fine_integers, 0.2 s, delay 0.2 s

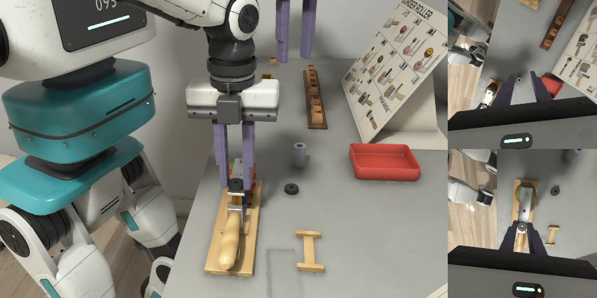R 412 -42 911, 0 1 -100, 95 32 0, 26. L 399 240 1039, 0 0 -100, 60 80 0, 42. Base. Camera 665 -502 1272, -44 74 -50, 87 49 -4
41161,-4230,91102,-18279,-25520,-89,2604,39890,23972,103942,9913,29799,4,4225,0,0,0

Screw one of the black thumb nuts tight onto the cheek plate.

41182,-4283,91112,-17239,-26221,-81,3652,39907,23955,103942,9915,29797,7,4225,-23,-3,-1
